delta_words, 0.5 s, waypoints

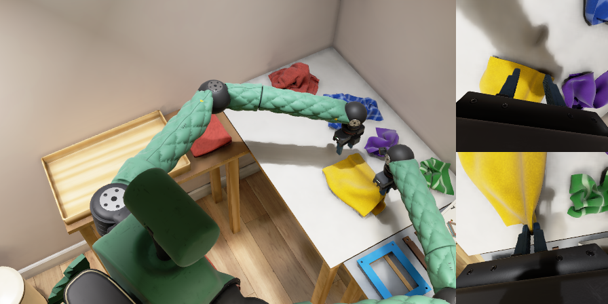R 506 1511 879, 0 100 0, 89 0 46, 8. L 398 1541 1088, 0 100 0, 84 0 54, 46. Base. Camera 1620, -3 82 57, 100 4 0

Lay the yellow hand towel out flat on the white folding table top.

R right 0 close 1 L left 18 up 5 away 2 ccw 27 open 3 B500500500
